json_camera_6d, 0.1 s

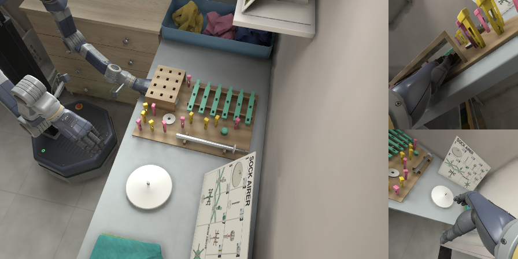R -357 29 985, -3 51 86, 91 37 -19, 96, tips 15 -12 123, 21 106 124, 4 106 125, -13 107 122, -28 104 102. L -178 -139 1416, 51 56 66, -83 9 55, 30, tips 55 -104 75, 27 -144 97, 5 -154 101, -17 -145 97, -40 -121 88. Base. Camera 1893, 3 -51 -86
{"right": {"position": [-0.357, 0.029, 0.985], "rotation": [0.412, -0.776, 0.477, 0.911, 0.369, -0.185], "gripper": 0.096, "thumb": [0.015, -0.012, 0.123], "index": [0.021, 0.106, 0.124], "middle": [0.004, 0.106, 0.125], "ring": [-0.013, 0.107, 0.122], "little": [-0.028, 0.104, 0.102]}, "left": {"position": [-0.178, -0.139, 1.416], "rotation": [-0.246, 0.826, -0.507, -0.827, 0.093, 0.554], "gripper": 0.030, "thumb": [0.055, -0.104, 0.075], "index": [0.027, -0.144, 0.097], "middle": [0.005, -0.154, 0.101], "ring": [-0.017, -0.145, 0.097], "little": [-0.040, -0.121, 0.088]}, "base": [0.000, 0.000, 0.000]}

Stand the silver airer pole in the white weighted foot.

{"right": {"position": [-0.357, 0.029, 0.985], "rotation": [0.412, -0.776, 0.477, 0.911, 0.369, -0.186], "gripper": 0.096, "thumb": [0.015, -0.012, 0.123], "index": [0.021, 0.106, 0.124], "middle": [0.004, 0.106, 0.125], "ring": [-0.013, 0.107, 0.122], "little": [-0.028, 0.104, 0.102]}, "left": {"position": [-0.178, -0.138, 1.417], "rotation": [-0.247, 0.826, -0.507, -0.829, 0.091, 0.552], "gripper": 0.029, "thumb": [0.056, -0.104, 0.074], "index": [0.027, -0.142, 0.099], "middle": [0.005, -0.153, 0.102], "ring": [-0.017, -0.144, 0.097], "little": [-0.040, -0.123, 0.085]}, "base": [0.000, 0.000, 0.000]}
